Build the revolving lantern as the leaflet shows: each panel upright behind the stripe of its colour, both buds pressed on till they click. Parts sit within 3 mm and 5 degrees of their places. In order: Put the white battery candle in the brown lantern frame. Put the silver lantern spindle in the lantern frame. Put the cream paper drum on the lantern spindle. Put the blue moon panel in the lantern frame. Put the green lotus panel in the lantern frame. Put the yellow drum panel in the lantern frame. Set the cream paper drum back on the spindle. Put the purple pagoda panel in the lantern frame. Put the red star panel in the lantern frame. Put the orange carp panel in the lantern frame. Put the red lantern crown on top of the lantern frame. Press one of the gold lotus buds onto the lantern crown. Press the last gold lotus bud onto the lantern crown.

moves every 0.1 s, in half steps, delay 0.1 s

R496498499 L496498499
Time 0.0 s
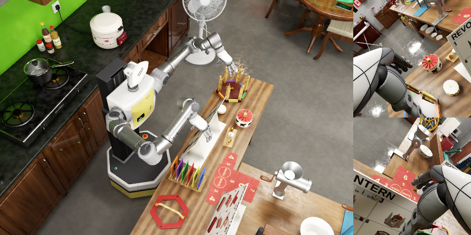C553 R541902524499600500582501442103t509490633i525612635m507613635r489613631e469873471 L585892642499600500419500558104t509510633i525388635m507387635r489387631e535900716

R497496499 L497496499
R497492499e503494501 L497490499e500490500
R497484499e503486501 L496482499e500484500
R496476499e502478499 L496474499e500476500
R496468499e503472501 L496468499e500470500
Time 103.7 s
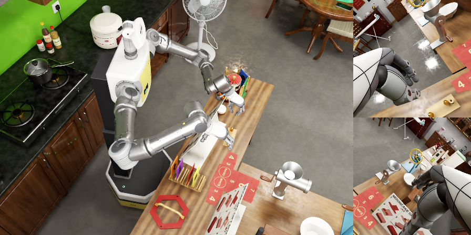C553 R543814447499600500598501479103t509490633i525612635m506613635r489613631e442790421 L591893549501600499409501541014t516464634i525435635m507434635r489456571e543868643

B472461433
B476466442
B481473453
B486481467
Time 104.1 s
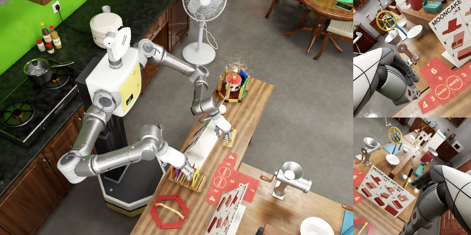C553 R500814415500600500592500460103t509490633i525612635m506613635r489613631e397791408 L567893505501600499418501557014t516464634i525435635m507434635r489456571e538868607

B493490482
hold
hold
hold
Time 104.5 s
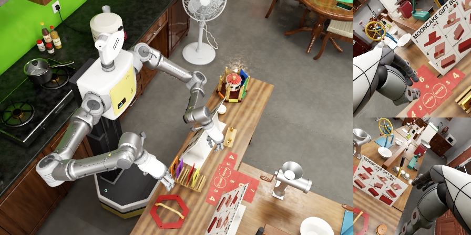C553 R485813407500600500589500454103t509490633i525612635m506613635r489613631e383791406 L557893493501600499422501563014t516464634i525435635m507434635r489456571e535868596

hold
hold
hold
hold
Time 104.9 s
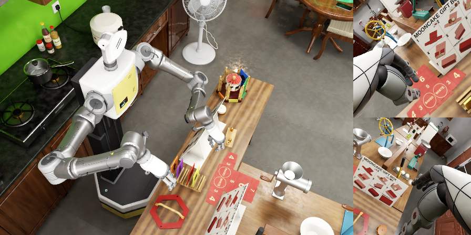C553 R486814407499600500589501454103t509490633i525612635m506613635r489613631e382791407 L558893493500600499422501563014t516464634i525435635m507434635r489456571e535868596

hold
R503498505 L501502504
L484518493500496500500
L465538481500490500500
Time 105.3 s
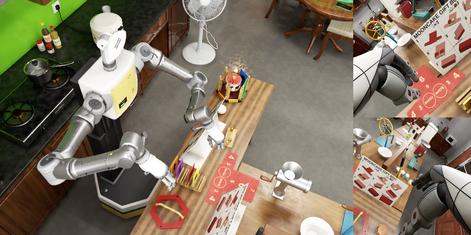C553 R486814407499600500589501454103t509490633i525612635m506613635r489613631e382791407 L558894493500600499422501562014t516464634i525435635m507434635r489456571e535868596

L451556471500486500500
L446566466500484500500
L444570465500482500500
L444570465500482500500e456536448
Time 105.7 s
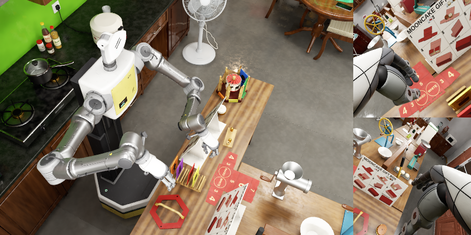C553 R485814407499600500589501454103t509490633i525612635m506613635r489613631e382791407 L550904487500600499417501555014t516464634i525435635m507434635r489456571e529875589

L448570468500484500500e460530453
L458568474500486500500
L472566485
L485556495500496500500
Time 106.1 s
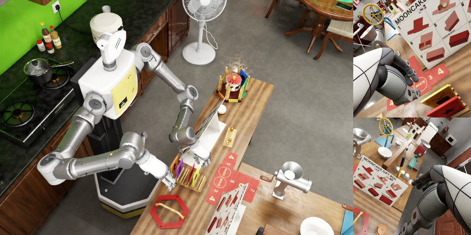C553 R486814407499600500589501454103t509490633i525612635m506613635r489613631e382791407 L539919480500600500411500545014t516464634i525435635m507434635r489456571e520883580

L495534503
L499510504
hold
hold
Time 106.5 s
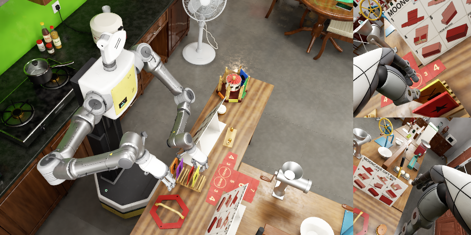C553 R485814407499600500589501454103t509490633i525612635m506613635r489613631e382791407 L538927479500600500410500543014t516464634i525435635m507434635r489456571e517886579

hold
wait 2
L498496502
hold
hold
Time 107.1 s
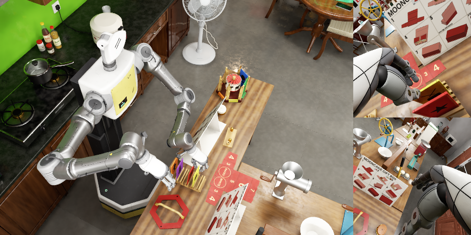C553 R485814407499600500589501454103t509490633i525612635m506613635r489613631e382791407 L537927479500600500410500543014t516464634i525435635m507434635r489456571e517886579

hold
L491512496500502500500
L485526489
L488534490500502500500
L493532497
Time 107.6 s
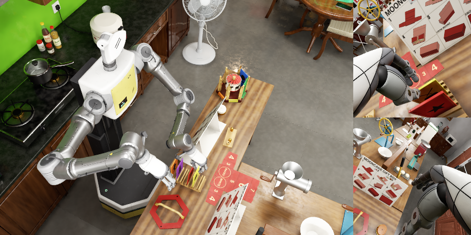C553 R486814407499600500589501454103t509490633i525612635m506613635r489613631e382791407 L536930477500600500410500544014t516464634i525435635m507434635r489456571e516887578

L498520502
hold
hold
hold
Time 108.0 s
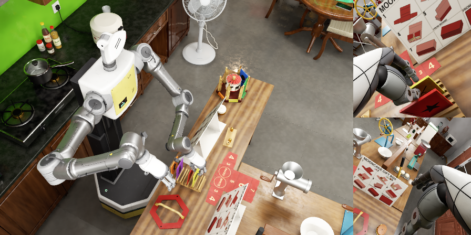C553 R485814407499600500589501454103t509490633i525612635m506613635r489613631e382791407 L536934477500600500410500544014t516464634i525435635m507434635r489456571e514888578

Lt500499500i500501500m499502500
Lt501496500i500504500m499505500
Lm500505500
Lt501496500i500504500m500505500
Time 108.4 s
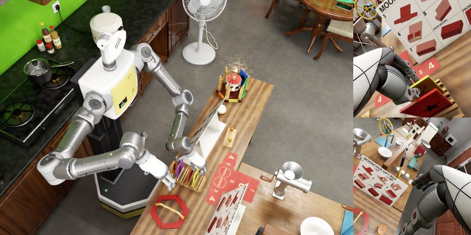C553 R485814407499600500589501454103t509490633i525612635m506613635r489613631e382791407 L536934477500600500410500544008t516462634i525437635m506438636r489456571e514888578

Lt501497500i500504500m500505500
Lt501497500i500504500m500505499
L499496504t500501500i500505500m500500499
L499476504t500496499i500501500m500502499e514488497
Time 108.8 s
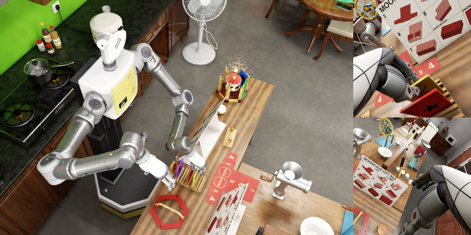C553 R485814407499600500589501454103t509490633i525612635m506613635r489613631e382791407 L536934477500600500410500544003t517460635i526441636m507442636r489456571e514888578

L501450504t501489497i499503499m500505498r500500498
L503420505t502482494i498505497m499508497r500500497
L503404505t502483494i498507497m499508496r500500497
L501392504t502483494i498509497m499509496r500500497e529464482
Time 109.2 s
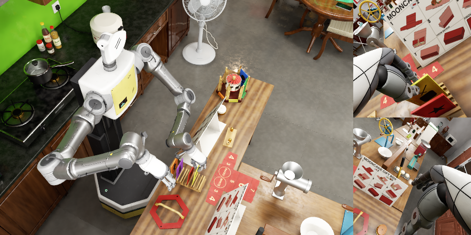C553 R486814407499600500589501454103t509490633i525612635m506613635r489613631e382791407 L536922477500600499410500544000t517459634i525441635m507443635r489456569e517885578

L501384504t501483494i498509497r500500497e532458477
L506380509500504500500t501483494r500500497e533454481
L510386518500510500500t501483494r500499497e535456493
L524400538500520500500t501483494r500499497e544458524
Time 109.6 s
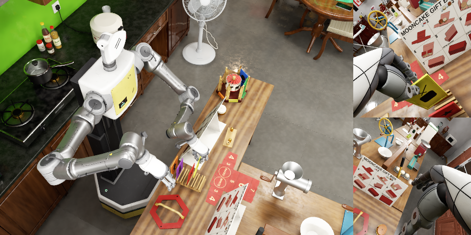C553 R485814407499600500589501454103t509490633i525612635m506613635r489613631e382791407 L537899478500600499411500546000t517459634i525442636m507443635r489456565e523878575

L538418557500530500500t501483494r500499497
L547440570500536500500t501483494
L548456576500538500500t501483494r500499498
L549464580500540500500t501483494
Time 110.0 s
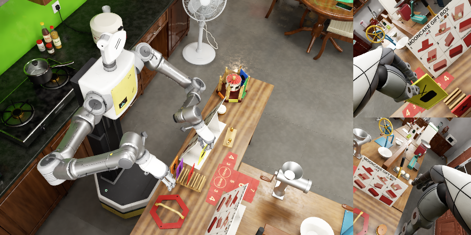C553 R486814407499600500589501455103t509490633i525612635m506613635r489613631e382791407 L545884489500600499423501564000t517459634i525442636m507443635r489455561e532871585

L551464579498540500500t501483494r500498499
L551464577498540500500t501483494
L548466576498540500500t501483494
L549466578498540500500t501483494
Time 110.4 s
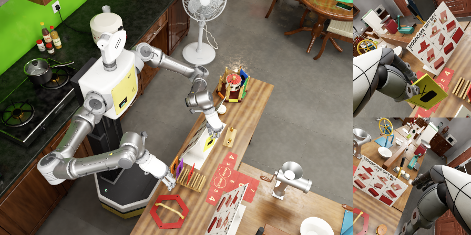C553 R485814407499600500589501454103t509490633i525612635m506613635r489613631e382791407 L555877505500600498445502583000t517458634i525442636m507443635r489453560e538864606

L551468577498540502500t501483494
L553468579498540502500t501484494
L553466579498538500500t501484494
L554466581498540500500t500484494
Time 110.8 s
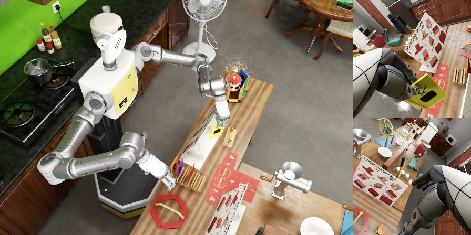C553 R486814407499600500589501455103t509490633i525612635m506613635r489613631e382791407 L566871520500600497471502596000t517459634i525442636m507443635r489453560e540855624

L553466579498540500500t500484494
L553466579498540500500t500484494
L553468577500538500500t500484494
L550468575500538500500t500484494
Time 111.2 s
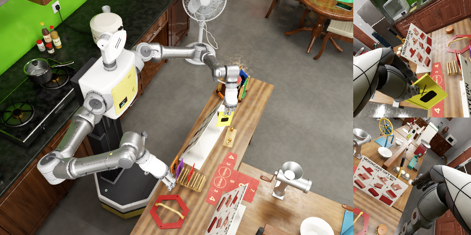C553 R486814407499600500589501454103t509490633i525612635m506613635r489613631e382791407 L577864536499600496499504600000t517459634i525442636m507443635r489453560e540845635

L545468568500534500500t500484494
L527478543500522502500t500484494
Lt500484494
Lt500484494
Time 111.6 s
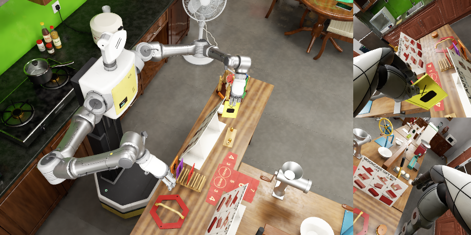C553 R486813407499600500589501454103t509490633i525612635m506613635r489613631e382791407 L585859547498600496519504598000t517459634i525442636m507443635r489453560e541839638

Lt500484494m499509495
Lt500484494
Lt500484494
L498500502t500484494
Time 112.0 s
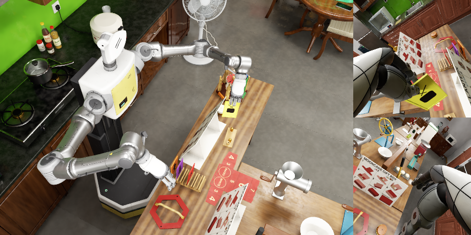C553 R486814407499600500589501454103t509490633i525612635m506613635r489613631e382791407 L584859547498600496519504598000t517459634i525442636m506444635r489453560e541839637

Lt500484494
Lt499484494
Lt499484494
Lt499484494m500508496
Lt499484494
Lt499484494 B502503504
Lt499484494 B508512516
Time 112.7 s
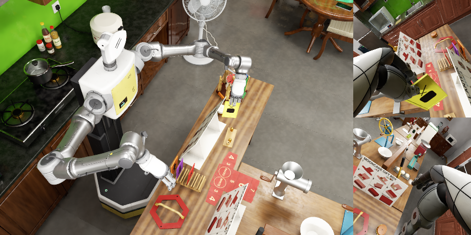C553 R486814407499600500589501454103t509490633i525612635m506613635r489613631e382791407 L584859547498600496519504598000t517459634i525442636m507444635r489453560e541839637

Lt499484494 B516524533
L510506512498500500500t499484494 B523536548
Lt499484494 B527546560
Lt499484494 B530551567
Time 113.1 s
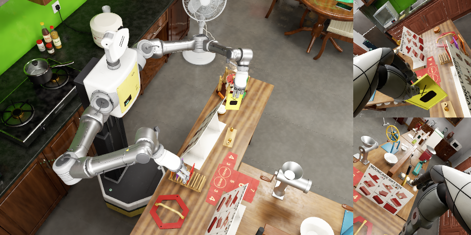C553 R505814418500600501593500462103t509490633i525612635m506613635r489613631e405791410 L593859566499600497511503599000t517459634i525442636m507443635r489453560e543839653

Lt499484494 B530551568
L486490500t499484494 B528547563
Lt498484494 B524539552
Lt498484494 B517527538
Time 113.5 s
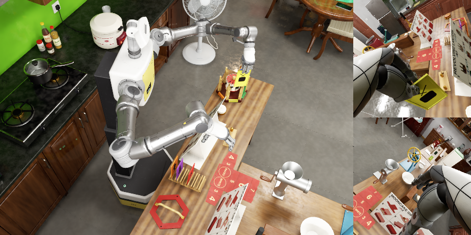C553 R554814456499600499598501480103t509490633i525612635m506613635r489613631e452791426 L611861617499600495492504600000t517459634i525442636m507443635r489453560e543839691

Lt498484494 B509514520
Lt498484494
Lt498484494
Lt498484494
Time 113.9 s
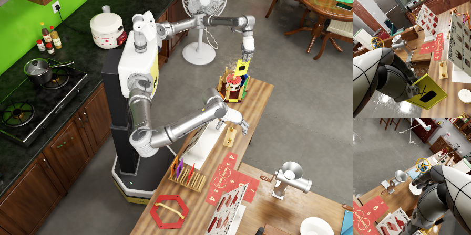C553 R567813470499600499599501487103t509490633i525612635m506613635r489613631e468790434 L612860635500600495485505599000t517459634i525442636m507443635r489453560e541839705

Lt498484494
Lt498484494
Lt498484494i499508497
Lt498484494
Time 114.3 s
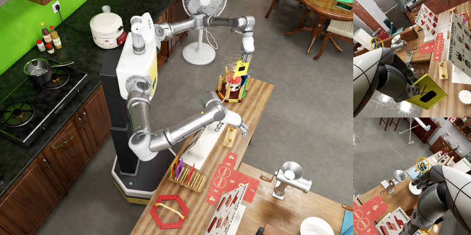C553 R566814468499600500599501487103t509490633i525612635m506613635r489613631e469791433 L612859634500600496485504599000t517459634i525442636m507443635r489453560e541839704

R494498499 Lt498484494
Lt498484494m499509496
Lt498484494
L497506506500504500500t498484494
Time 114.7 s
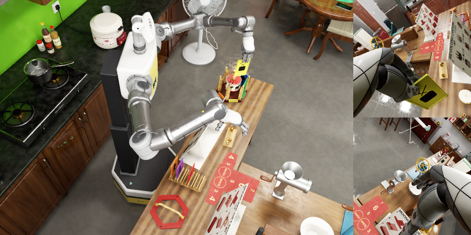C553 R566813469499600500599501487103t509490633i525612635m506613635r489613631e469791434 L612859634500600496485504599000t517459634i525442636m507443635r489453560e541839705

L499528524498514500500t498484494
L498550542496522497500t498484494
L497568552496528497500t498484494
L495578550496528499500t498484494
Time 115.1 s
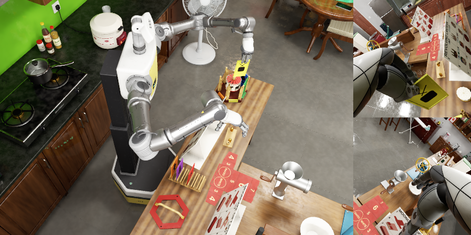C553 R566814469499600500599501487103t509490633i525612635m506613635r489613631e469791433 L612865638500600495493505600000t517459634i525442636m507444636r489453560e540841705

L495578536498520500500t498484494m499509495
L497572520498512498500t498484494
L497560508t498484494
L497544504t498484494
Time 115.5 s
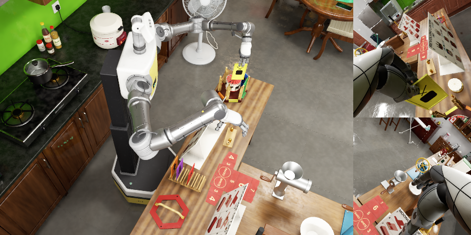C553 R566813469499600500599501487103t509490633i525612635m506613635r489613631e469791433 L612881645500600492509508599000t517459634i525442636m506444635r489453560e537848705

L498522502502500500500t498484494
Lt498484494
Lt497484494
Lt497484494
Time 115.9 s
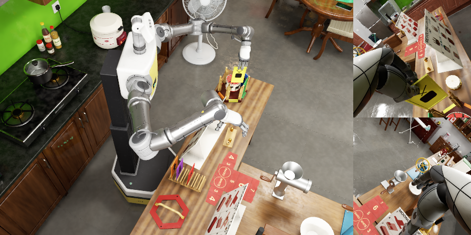C553 R566813469499600500599501487103t509490633i525612635m506613635r489613631e469791433 L612887646500600493509507599000t517459634i525442636m506444635r489453560e537851704

Lt497484494
Lt497484494
Lt497484494
L498496502t497484494
Lt497484494
Lt497484494
Lt497484494
Lt497484494
L498500502500502500500t497484494
L497502504498504500500t497484494
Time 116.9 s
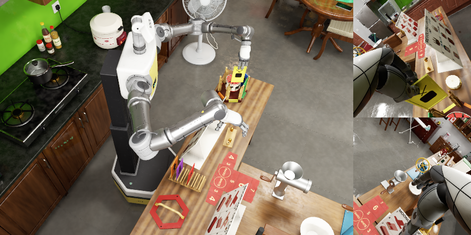C553 R566813469499600500599501487103t509490633i525612635m506613635r489613631e469791433 L612887646500600493509507599000t517459634i525442636m506444635r489453560e537850704

L497506504t497484494
L495510503t497484494
L496510501t497484494
L496510501t497484494
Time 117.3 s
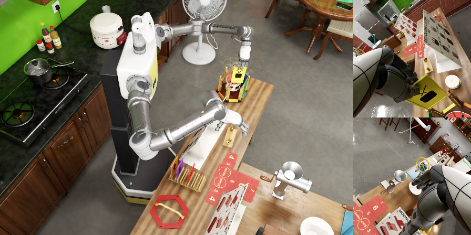C553 R566813469499600500599501487103t509490633i525612635m506613635r489613631e469791433 L612888646500600492511508599000t517459634i525442636m506444635r489453560e537851704

L496510501t497484494
L496510501t497484494
L496510501t497484494
L498510502t497484494
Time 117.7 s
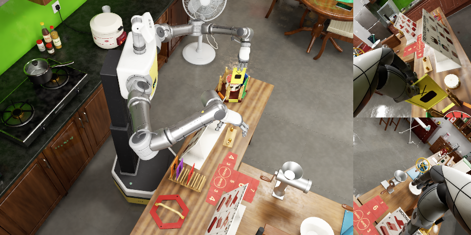C553 R566813469499600500599501487103t509490633i525612635m506613635r489613631e469791433 L612891646500600492511508599000t517459634i525442636m506444635r489453560e536852704

L498510502t497484494
L496510499t496484494
L496510499t496484494
L498510498t496484494
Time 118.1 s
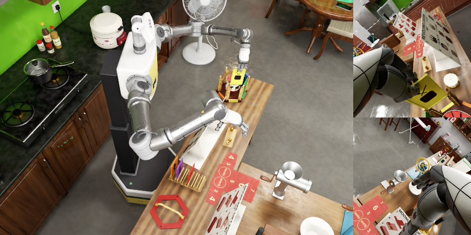C553 R566813469499600500599501487103t509490633i525612635m506613635r489613631e469791433 L612893646500600492511508599000t517459634i525442636m506444635r489453560e536853703

L499508496t496484494
L497508495t496484494
L497508495t496484494
L499508496t496484494
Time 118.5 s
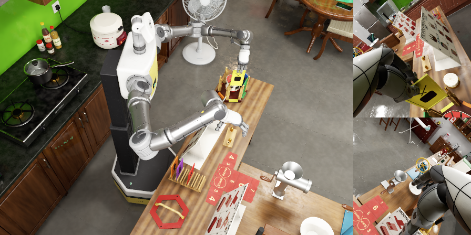C553 R566813469499600500599501487103t509490633i525612635m506613635r489613631e469791433 L612895646500600492511508599000t517459634i525442636m506444635r489453560e536854703

L498508498t496484494
L498510500t496484494
L496510501t496484494
L496510501t496484494
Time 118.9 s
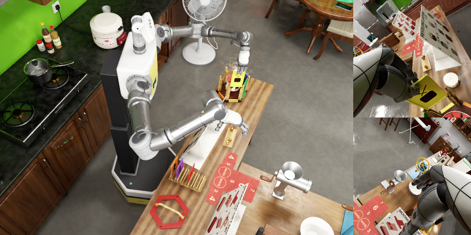C553 R566813469499600500599501487103t509490633i525612635m506613635r489613631e469791433 L612898645500600492511508599000t517459634i525442636m506444635r489453560e536856702

L498510502t496484494
L498508502t496484494
Lt496484494
Lt496484494
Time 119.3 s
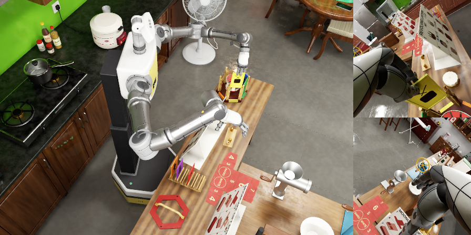C553 R566813469499600500599501487103t509490633i525612635m506613635r489613631e469791433 L612900645500600492511508599000t517459634i525442636m506444635r489453560e536857702

Lt496484494
Lt496484494
L498512500t496485494
L498540498t496485494
L499570496t496484495
